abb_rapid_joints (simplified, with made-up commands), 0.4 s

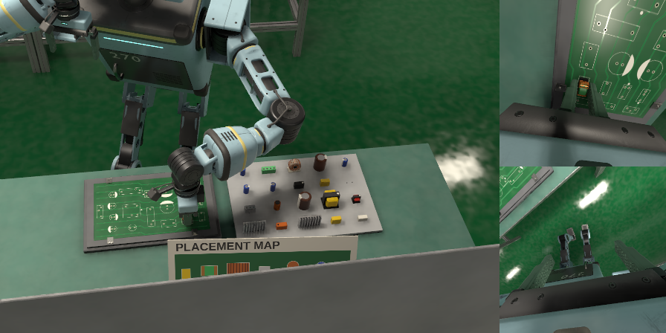R joints 129 27 -50 129 -51 115 -65, 269 -129 1149, 0 0 -100, 0 -100 0, 110. L joints 105 43 -77 92 -99 94 -23, 552 252 891, 0 0 -100, -94 -34 0, 19. Torso joints 398. Base. Camera 1500 529 2267, -64 -8 -76, -19 98 6
T_ROB_R: MoveAbsJ [128.9,27.2,-50.5,129.2,-50.6,115.2,-65.1], v10, fine, tool0;
T_ROB_R: g_MoveTo 110.0;
T_ROB_L: MoveAbsJ [105.1,43.3,-77.3,92.3,-98.7,94.2,-22.6], v10, fine, tool0;
T_ROB_L: g_MoveTo 19.4;
Set_torso [398.2];
Set_base [0.0,0.0,0.0];

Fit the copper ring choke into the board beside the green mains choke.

T_ROB_L: MoveAbsJ [105.5,43.4,-77.1,92.4,-98.4,94.7,-22.5], v20, fine, tool0;
T_ROB_L: g_MoveTo 30.3;
Set_base [-0.1,0.2,0.0];
